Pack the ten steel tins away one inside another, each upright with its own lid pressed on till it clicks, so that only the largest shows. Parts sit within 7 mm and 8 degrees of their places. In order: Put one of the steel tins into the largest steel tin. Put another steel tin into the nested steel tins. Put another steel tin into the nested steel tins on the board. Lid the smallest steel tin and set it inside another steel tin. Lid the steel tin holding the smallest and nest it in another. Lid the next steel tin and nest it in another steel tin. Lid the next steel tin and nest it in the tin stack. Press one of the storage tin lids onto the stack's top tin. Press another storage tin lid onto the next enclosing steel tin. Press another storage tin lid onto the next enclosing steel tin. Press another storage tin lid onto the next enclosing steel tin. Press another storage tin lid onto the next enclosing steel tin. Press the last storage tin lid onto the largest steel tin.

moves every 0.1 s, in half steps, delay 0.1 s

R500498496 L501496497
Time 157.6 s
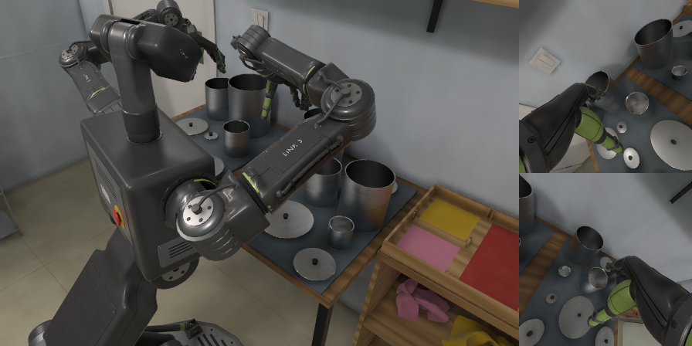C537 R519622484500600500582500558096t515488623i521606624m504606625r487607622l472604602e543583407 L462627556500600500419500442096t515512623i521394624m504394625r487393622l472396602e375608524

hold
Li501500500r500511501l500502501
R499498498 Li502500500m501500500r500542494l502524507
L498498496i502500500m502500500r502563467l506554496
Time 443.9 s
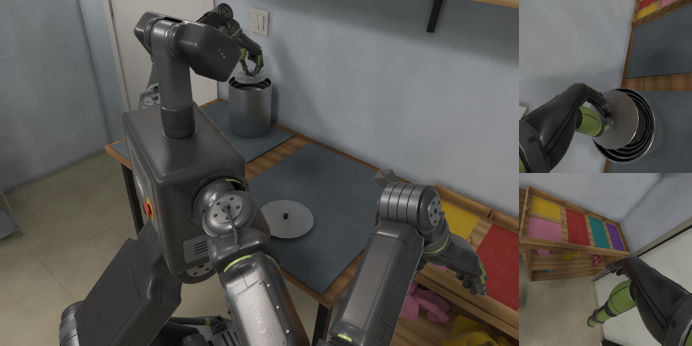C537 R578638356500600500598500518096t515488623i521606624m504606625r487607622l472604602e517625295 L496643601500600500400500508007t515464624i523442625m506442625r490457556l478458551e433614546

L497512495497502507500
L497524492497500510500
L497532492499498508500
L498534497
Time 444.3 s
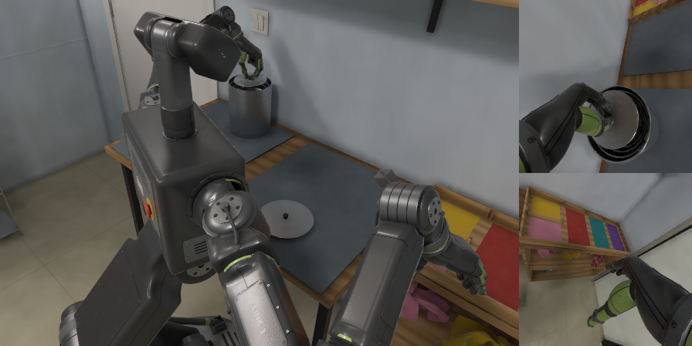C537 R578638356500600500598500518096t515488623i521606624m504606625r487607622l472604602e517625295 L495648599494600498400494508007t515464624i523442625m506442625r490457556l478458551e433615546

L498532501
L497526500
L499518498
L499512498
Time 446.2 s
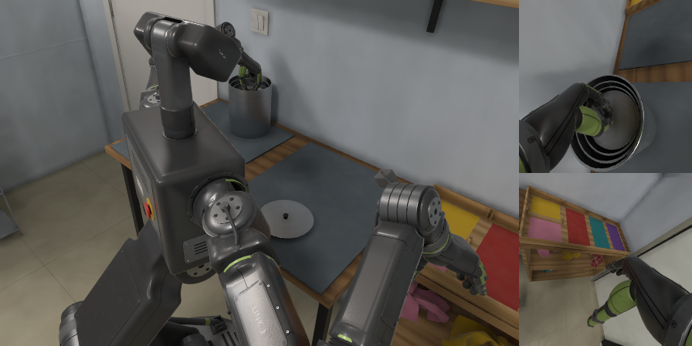C537 R578638356500600500598500518096t515488623i521606624m504606625r487607622l472604602e517625295 L495660599494600498400494508007t515464624i523442625m506441625r490457556l478458551e431619546

L500520500
L498524501
L498526501t502486495i499504499m500505498
L498528501
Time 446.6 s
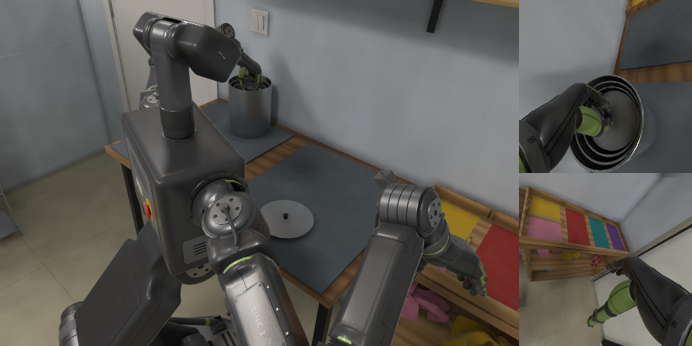C537 R578638355500600500598500518096t515488623i521606624m504606625r487607622l472604602e517625295 L495661599495600498400495508007t514465624i523443624m505442624r490457556l478458551e431620546

L498528501498502504500
L497526502
L497520502
L497514502
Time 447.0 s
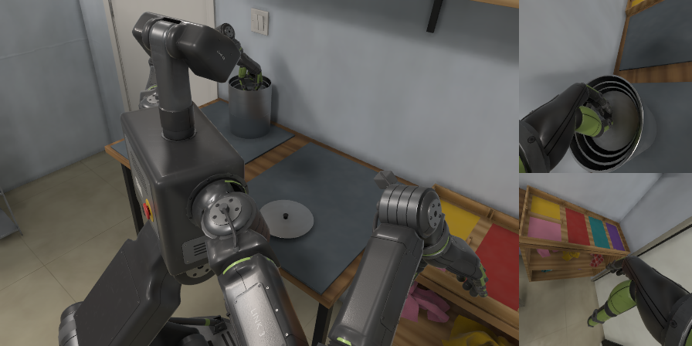C537 R578638355500600500598500518096t515488623i521606624m504606625r487607622l472604602e517625295 L495661599495600498400496508007t514465624i523444624m505442624r490457556l478458551e431620546

L497506502
L498498501
L498492501
L499488498i499506498m500507497
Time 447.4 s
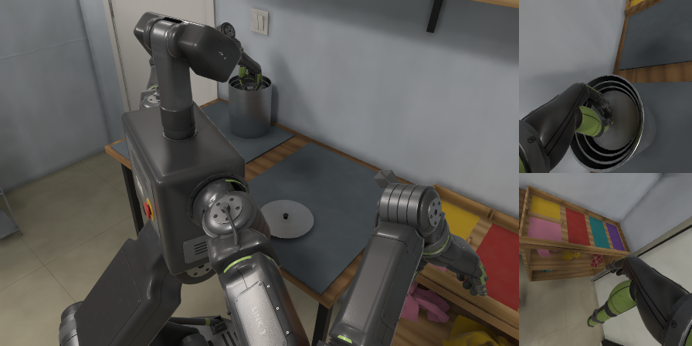C537 R578638356500600500598500518096t515488623i521606624m504606625r487607622l472604602e517625295 L495660599494600498401494508007t514464623i523442625m505441625r490457556l478458551e431620546

L499488498
hold
L500490497
hold
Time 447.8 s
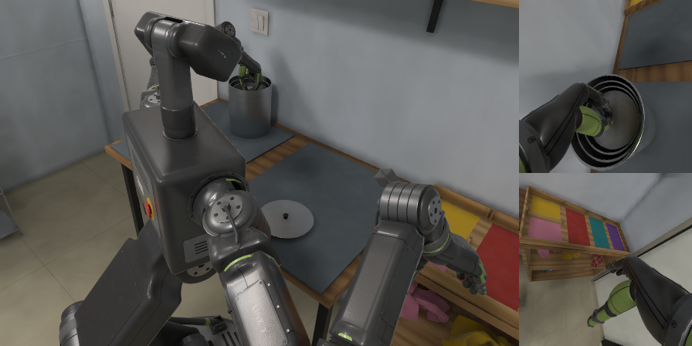C537 R578637356500600500598500518096t515488623i521606624m504606625r487607622l472604602e517625295 L495660600493600497401494508007t515463623i523441625m505441625r490457556l478458551e431619546

hold
Lt501489496i499508497
Lt501488496i499508497m500509496
Lt501495499i500502500m501504499l501500501
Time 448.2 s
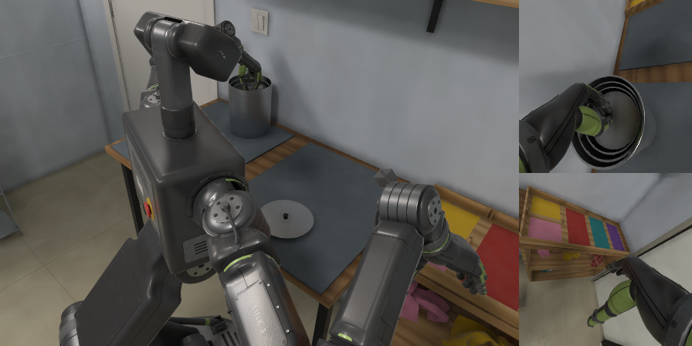C537 R578637356500600500598500518096t515488623i521606624m504606625r487607622l472604602e517625295 L495659599494600498401494508000t515459622i523445624m505443624r490457556l478458551e431619546

Lt500499500i500499500m501502499r500500501
Lt500502501i500497501m501500500r500502502
Lt499508502i500493501m500496500r500501503l501502505
Lt499512503i501491502m500494501r500502508
Lt499513502m500494501l500502507
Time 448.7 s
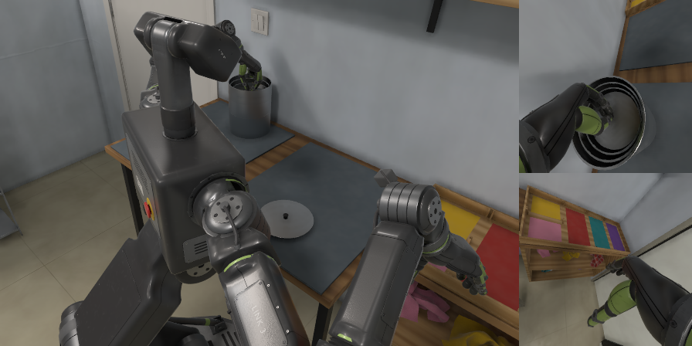C537 R578638356500600500598500518096t515488623i521606624m504606625r487607622l472604602e517625295 L495658599494600498401494508000t516458622i523443624m506442625r490458558l479459552e432619546

Lt500511501l500501504
Lt500504500i500499500r500500502
Lt501500500r500500502l500500501
Lt500499500
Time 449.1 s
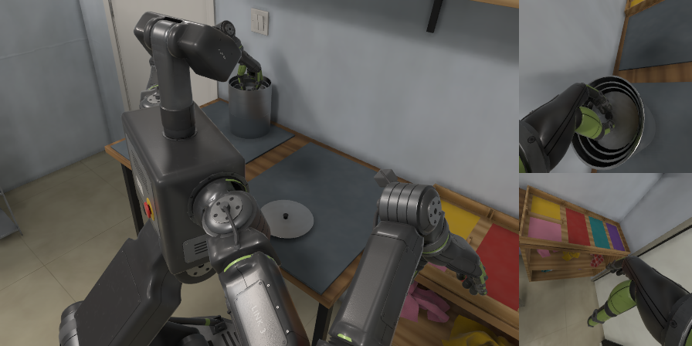C537 R578638356500600500598500518096t515488623i521606624m504606625r487607622l472604602e517625295 L495659599494600498401494508020t515471624i524437625m506436626r490460565l478461559e431619546

L500496500t500499500
L500494500
L502488499
L500484497
L499470498
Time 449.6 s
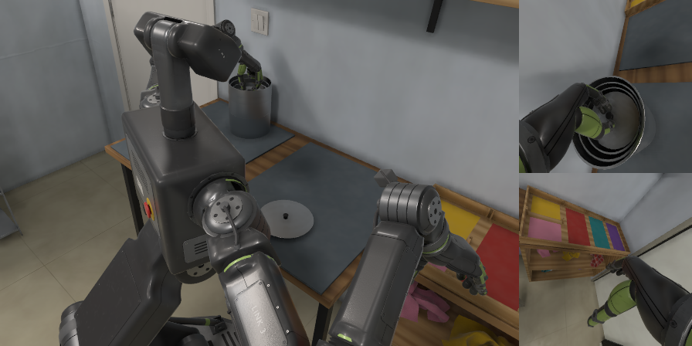C537 R578638356500600500598500518096t515488623i521606624m504606625r487607622l472604602e517625295 L495658599494600498401494508019t515471624i524436625m506436626r490460566l478461559e432619546

L499454498e506480498
L502444499500500497500
L502442496502502496500
L508444490503506493500
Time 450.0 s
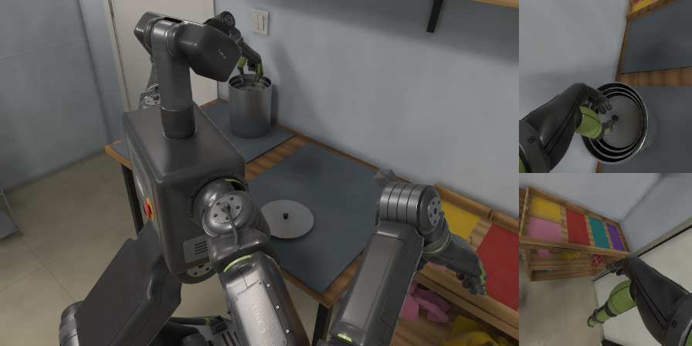C537 R578638356500600500598500518096t515488623i521606624m504606625r487607622l472604602e517625295 L495650599495600498400495508019t515471624i524436625m506436626r490460566l478461559e433616546

L515446482503508493500
L518456477501508494500
L520468479502504496500
L512484486
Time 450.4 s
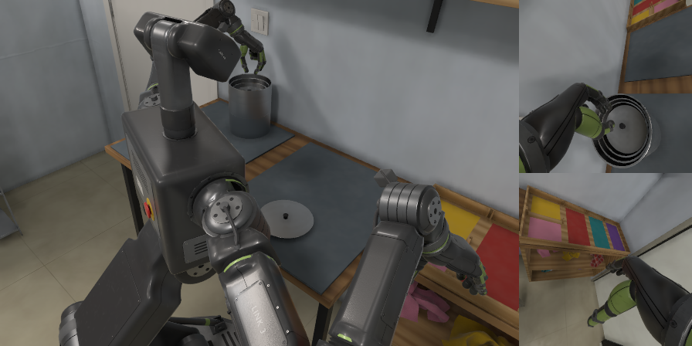C537 R578638356500600500598500518096t515488623i521606624m504606625r487607622l472604602e517625295 L498639596499600500401499513019t515471624i524436625m506436626r490460566l478461559e434613546

hold
hold
hold
hold
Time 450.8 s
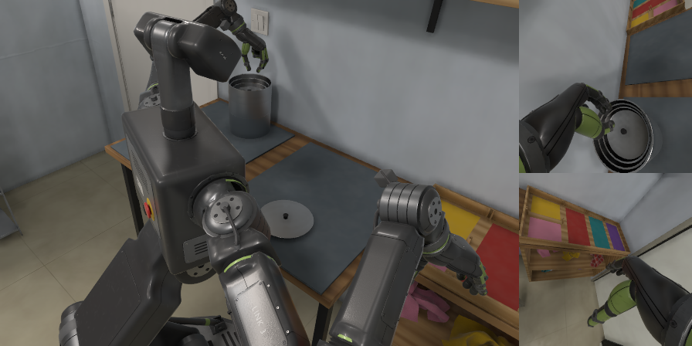C537 R578638356500600500598500518096t515488623i521606624m504606625r487607622l472604602e517625295 L499637595500600500401500514019t515471624i524436625m506436626r490460566l478461559e434613546

B500501501
B497505509
B493513524
L494498502 B487522542
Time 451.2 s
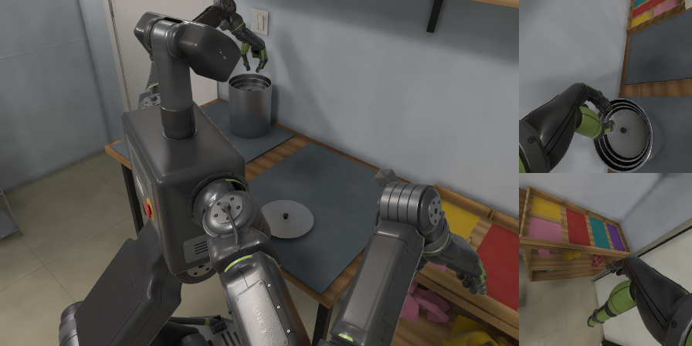C537 R578638357499600500598500519096t515488623i521606624m504606625r487607622l472604602e518625296 L498637595500600500401500513019t515471624i524436625m506436626r490460566l478461559e432613546

B483530555
B479534564
L495500503499502498500 B478536567
B479535565
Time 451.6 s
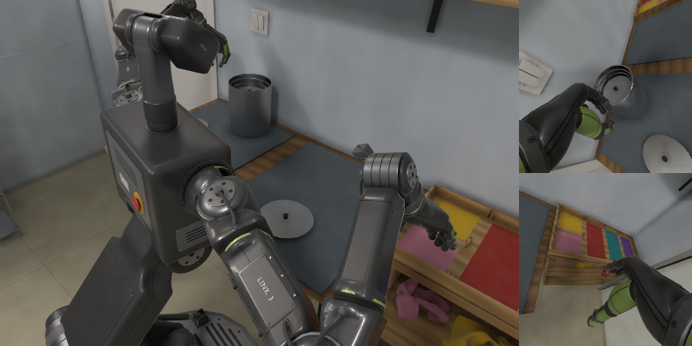C537 R573638383500600500594500534096t515488623i521606624m504606625r487607622l472604602e523625313 L458637606500600500400500497019t515471624i524436625m506436626r490460566l478461559e400613547

L504494494 B482531558
B486524546
B491515530
B496506513
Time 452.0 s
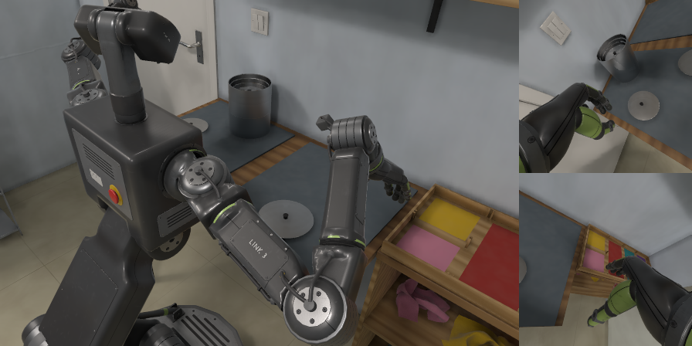C537 R563637411500600500587500550096t515488623i521606624m504606625r487607622l472604602e526625333 L410637611501600500402501481019t515471624i524436625m506436626r490460566l478461559e365613543

hold
hold
hold
hold
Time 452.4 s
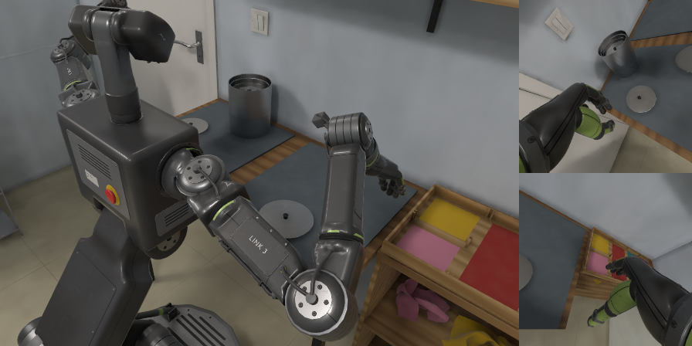C537 R563638413499600500586500551096t515488623i521606624m504606625r487607622l472604602e526626335 L406636610500600500402500479019t515471624i524436625m506436626r490460566l478461559e361613542

hold
hold
hold
hold
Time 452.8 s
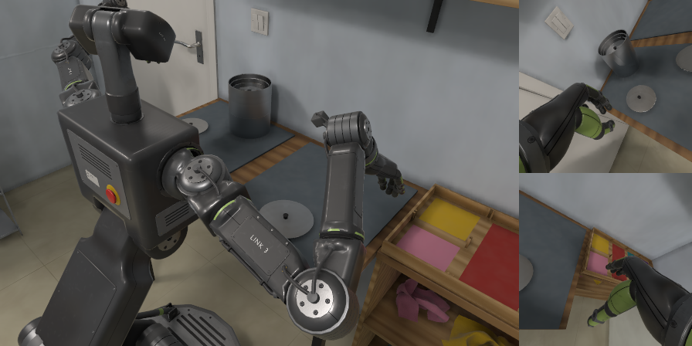C537 R562637414500600500586500552096t515488623i521606624m504606625r487607622l472604602e527625335 L405637611500600500402500479019t515471624i524436625m506436626r490460566l478461559e361613542

L513512493
L524526488500502500500
L535542485500506500500
L545552484500512500500
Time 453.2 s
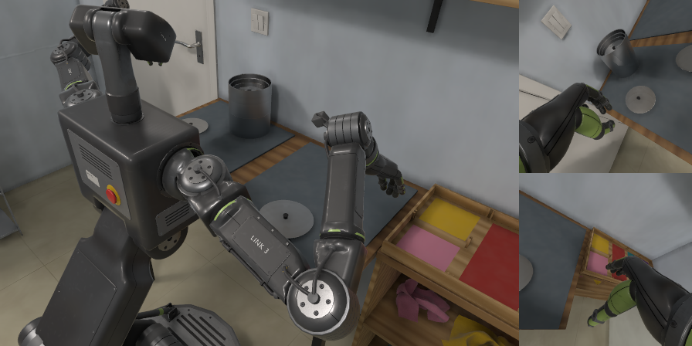C537 R562638414500600500586500552096t515488623i521606624m504606625r487607622l472604602e527625335 L408640609500600500402500479019t515471624i524436625m506436626r490460566l478461559e360614541

L555566480500516500500
L562574478500518500500
L562578476500520500500
L559576474499522498500
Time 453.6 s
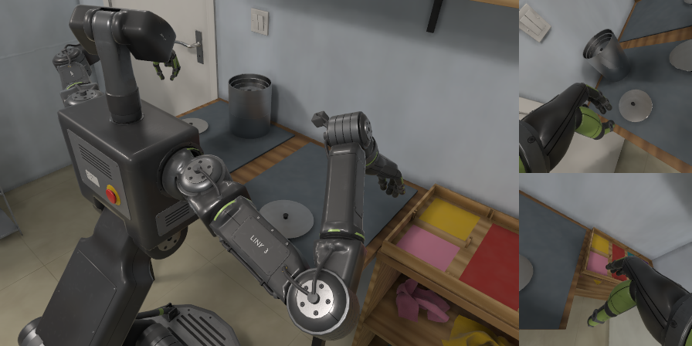C537 R562638414500600500586500552096t515488623i521606624m504606625r487607622l472604602e527625335 L419654605499600500400499490019t515471624i524436625m506436626r490460566l478461559e361618542

L554578478499520498500
L547582484500516500500e526520512
L545582488502512499500e525518510
L539578490502508499500
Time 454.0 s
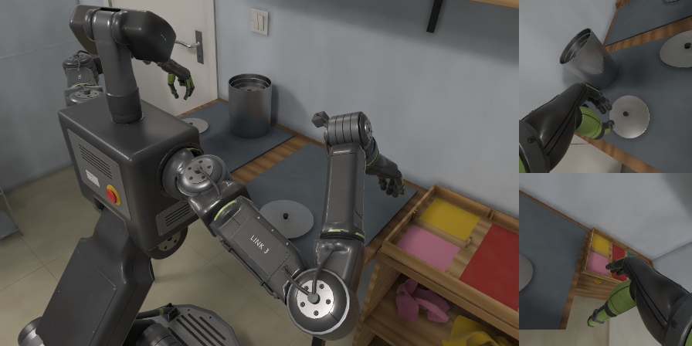C537 R562638414500600500586500552096t515488623i521606624m504606625r487607622l472604602e527625335 L432673601499600500400499506019t515471624i524436625m506436626r490460566l478461559e367624545

L527566491
L514554492
L505542497
L499532498
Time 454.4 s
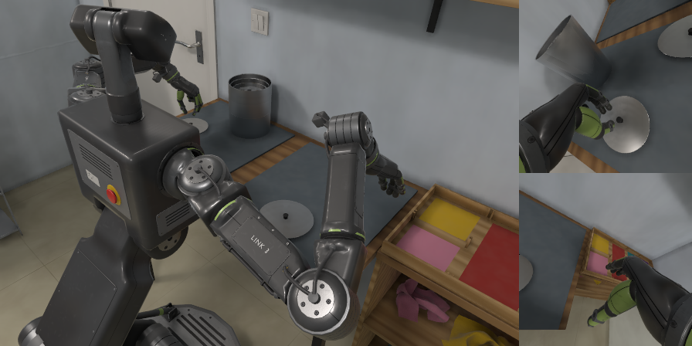C537 R562638414500600500586500552096t515488623i521606624m504606625r487607622l472604602e527625335 L437686599499600500400499508019t515471624i524436625m506436626r490460566l478461559e370628545

L498518499
hold
hold
hold
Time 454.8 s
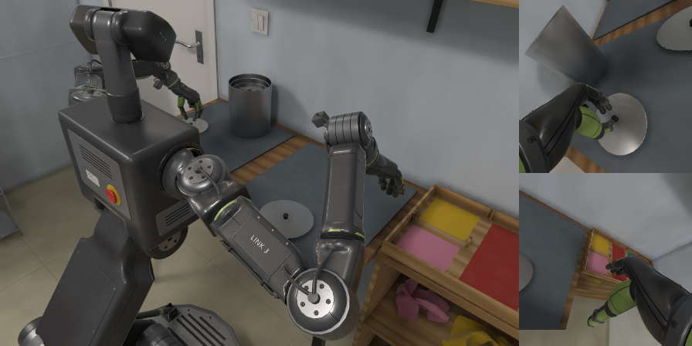C537 R562638414500600500586500552096t515488623i521606624m504606625r487607622l472604602e527625335 L437691599500600500400500508019t515471624i524436625m506436626r490460566l478461559e370630545

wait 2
L498508499
L496520499499500498500
L496526499
L498524499
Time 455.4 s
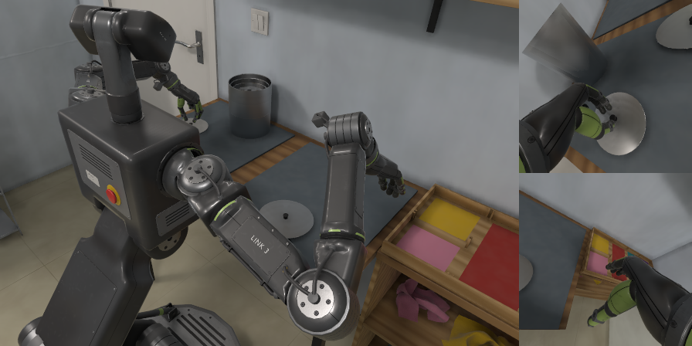C537 R562638414500600500586500552096t515488623i521606624m504606625r487607622l472604602e527625335 L437693599500600500400500508019t515471624i524436625m506436626r490460566l478461559e370631545

L498518501
L498512501
L499508498
L499506498
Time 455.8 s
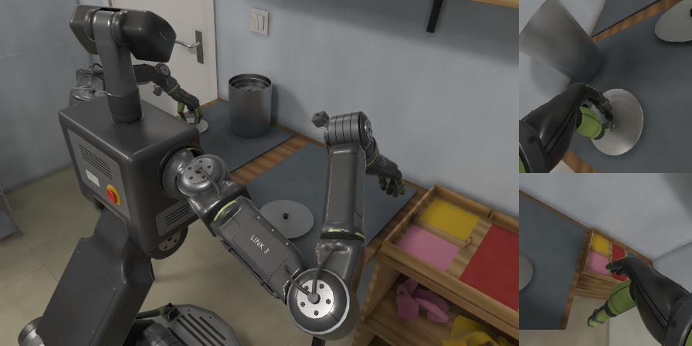C537 R562638414500600500586500552096t515488623i521606624m504606625r487607622l472604602e527625335 L436697599501600500400501508019t515471624i524436625m506436626r490460566l478461559e371633545

Lt500499500
hold
hold
Lt500495500i500505500m500506500
hold
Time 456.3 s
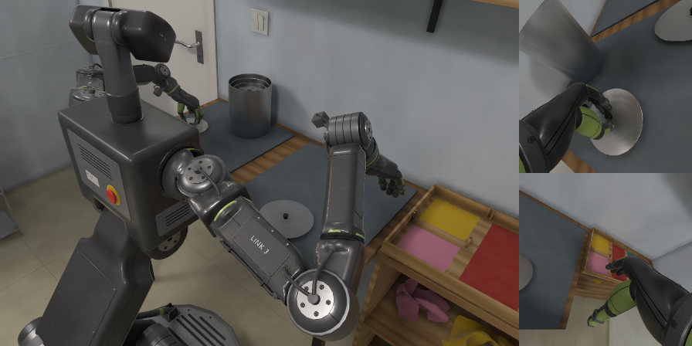C537 R562638414500600500586500552096t515488623i521606624m504606625r487607622l472604602e527625335 L436698599501600500400501508019t515470624i524437625m506436626r490460566l478461559e371633545

Li500506500m500506500
Lt500494500i500506500m500501500
L501504498t500493499i500501499
L499502498t500492499m500500499
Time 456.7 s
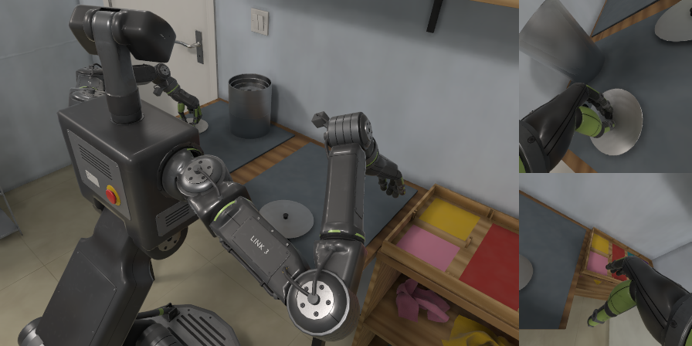C537 R562638414500600500586500552096t515488623i521606624m504606625r487607622l472604602e527625335 L436697599500600500400500508013t515469625i524442626m506440626r490460566l478461559e371633545

L499500498t500490499i499499499
L502498499
L502496499t501495499i499502500m500503499
L499494498t501490496i499506498m500507497r500500498l501500498
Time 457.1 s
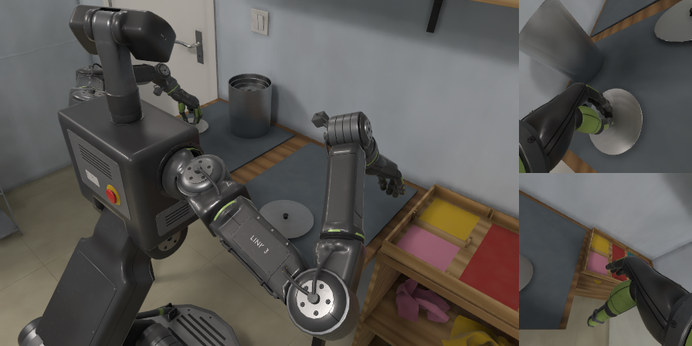C537 R562638414500600500586500552096t515488623i521606624m504606625r487607622l472604602e527625335 L436697599500600500400500508010t515464626i524440625m506439626r490460566l478461559e371633545

L498492499t502484494i498509497m499510496r500500497
L498490499t502483493i498509497m499510496l501500497
L498486499t502482493r500500497
L498480499t501483494r500500497l501500498
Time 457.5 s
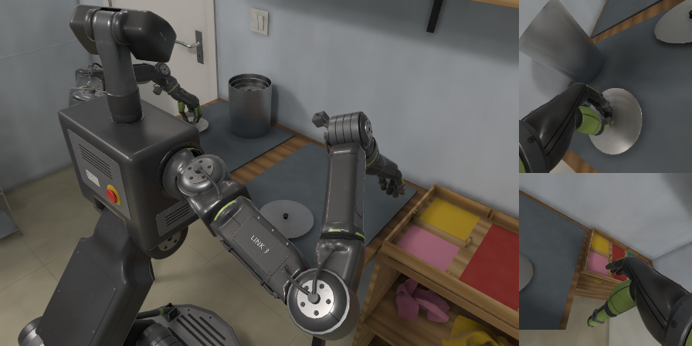C537 R562638414500600500586500552096t515488623i521606624m504606625r487607622l472604602e527625335 L436696599501600500400501508007t515463624i523442625m506441625r490460563l479461557e370632545

L499470498i499509497l501499498
L499458498r500500497l500500498
L502440499500498500500e492470500
L504424501500492500500r500499497l500500498e492470502
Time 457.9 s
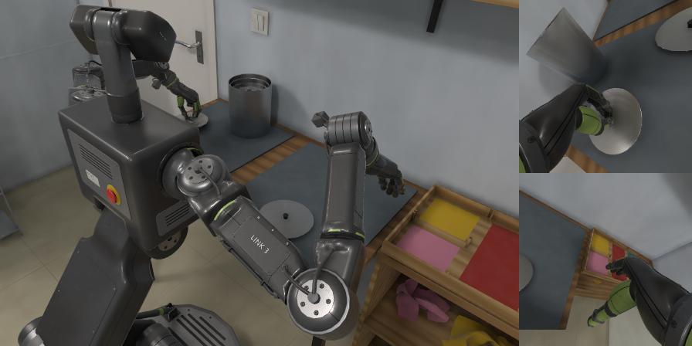C537 R562638414500600500586500552096t515488623i521606624m504606625r487607622l472604602e527625335 L436689599501600500400501508007t515463624i524442625m506441625r490460560l479460554e369630545

L513408501500486500500e492470500
L523398500498482501500e498468501
L534392504500478500500t501483494r500499498l500499499e510466508
L541394506500476500500e518466506
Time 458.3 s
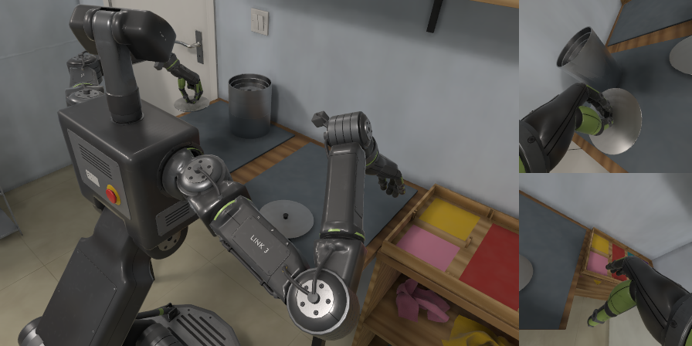C537 R562638414500600500586500552096t515488623i521606624m504606625r487607622l472604602e527625335 L440669600501600500400500497006t515463624i524442625m506441625r490459558l479460553e367623545

L543394507500474500500e527462509
L543392507500472500500r500499499l500499499e531460508
L550398503500472500500e537460507
L560412499500474500500
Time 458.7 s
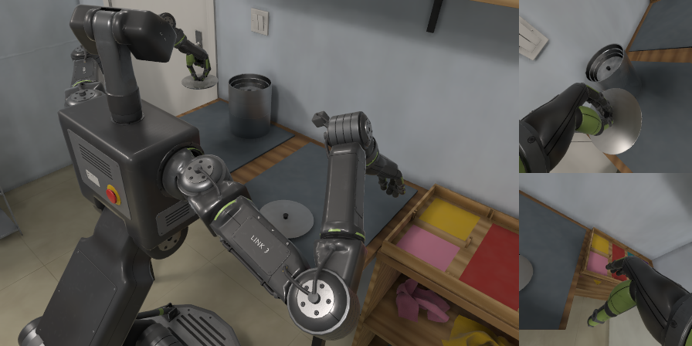C537 R562638414500600500586500552096t515488623i521606624m504606625r487607622l472604602e527625335 L451644601501600500403501475006t515463624i524443625m506441625r490458556l478459551e375613547

L575426495500476500500
L595438490500478500500
L602450488500482500500
L596462489500488500500
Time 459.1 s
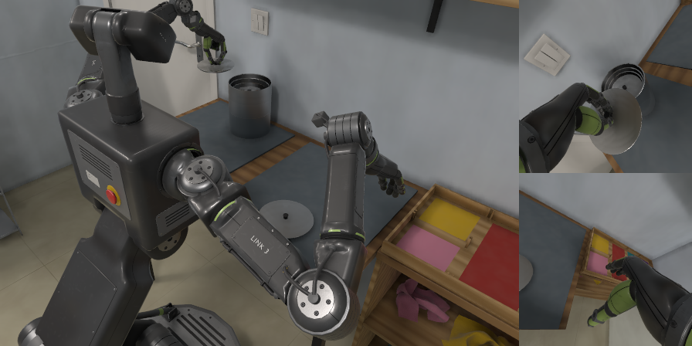C537 R562638414500600500586500551096t515488623i521606624m504606625r487607622l472604602e527626335 L470631600500600499409500460006t515463624i524443625m506441625r490457556l478458551e390606549

L582476491
L569494495502498499500
L562512498e556494494
L561528503
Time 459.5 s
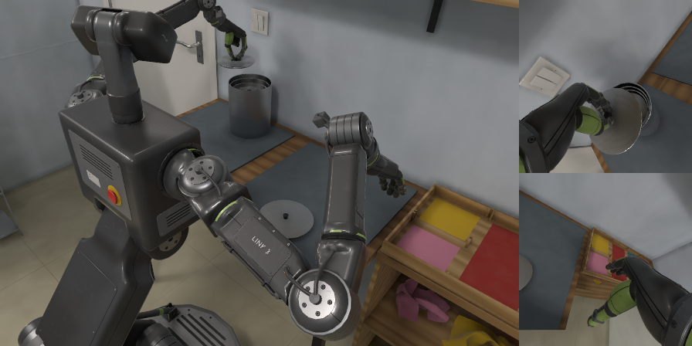C537 R563638414500600500586500552096t515488623i521606624m504606625r487607622l472604602e527626335 L484629599500600499410500457006t515463624i524443625m506441625r490457556l478458551e403603548

L555536504
L542544504t500484494
L523542502
L506540500
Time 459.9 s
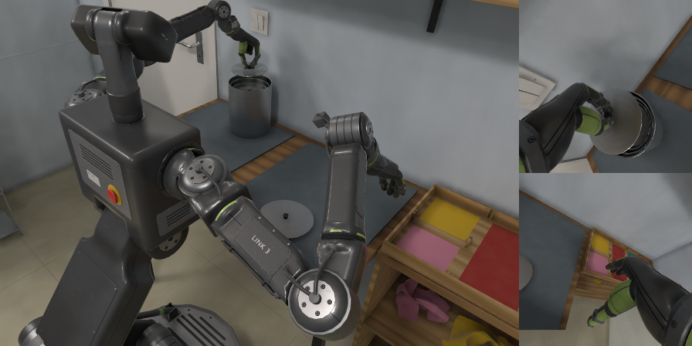C537 R563638414499600500586500552096t515488623i521606624m504606625r487607622l472604602e527625335 L496639600500600499410500457006t514463624i524443625m506441625r490457556l478458551e415606547

L496530499
L494514500
hold
hold
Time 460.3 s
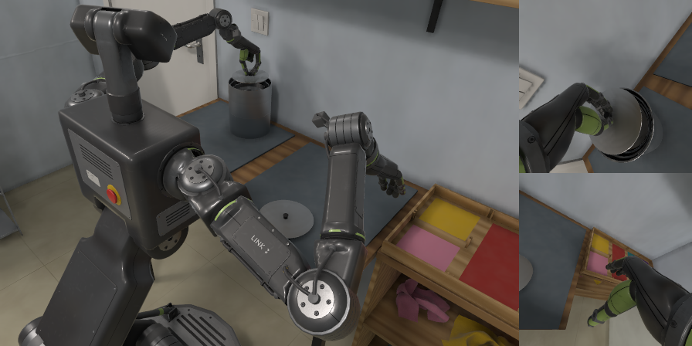C537 R562638414500600500586500552096t515488623i521606624m504606625r487607622l472604602e527625335 L496643600500600500410500457006t514463624i524443625m506441625r490457556l478458551e413609548

hold
hold
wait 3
L494498500
hold
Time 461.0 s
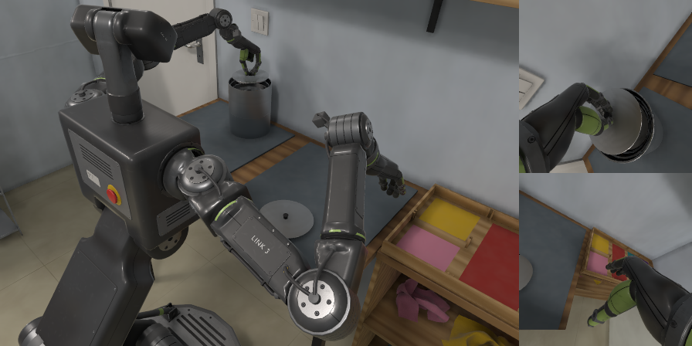C537 R563638414500600500586500552096t515488623i521606624m504606625r487607622l472604602e527625335 L496643600500600500410500457006t514463624i524443625m506441625r490457556l478458551e413609548

hold
hold
L495508497
L492520494
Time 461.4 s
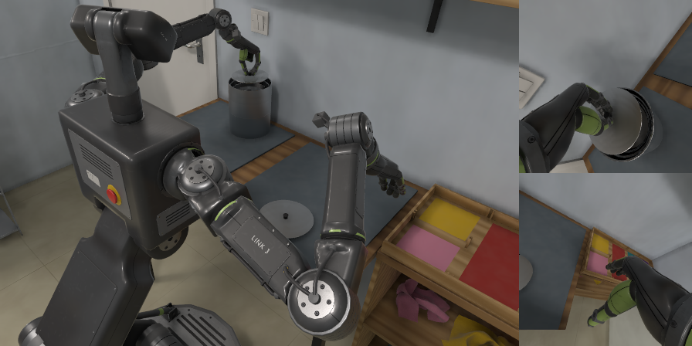C537 R563638414500600500586500552096t515488623i521606624m504606625r487607622l472604602e527625335 L495643600500600500410500457006t514463624i524443625m506441625r490457556l478458551e413609548

L492528494
L497530497
L498524499
L496516499
